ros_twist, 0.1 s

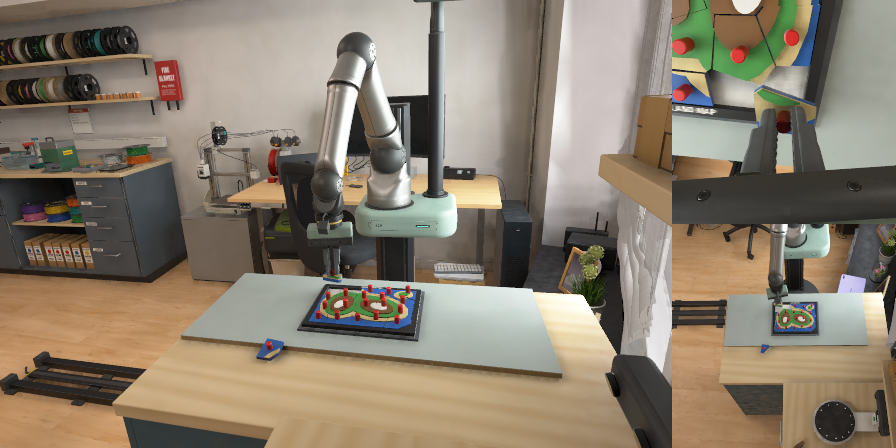R 456 -99 85, 0 0 -100, 19 -98 0, 11. Base. Camera 1441 170 544, -92 -24 -31, -23 97 -6

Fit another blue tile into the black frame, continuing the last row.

twist: {linear: {x: 0.003, y: 0.146, z: -0.049}, angular: {x: 0.00, y: 0.00, z: 0.00}}
gripper: {position: 0.000}
cmd_vel: {linear: {x: 0.000, y: 0.000}, angular: {z: 0.00}}
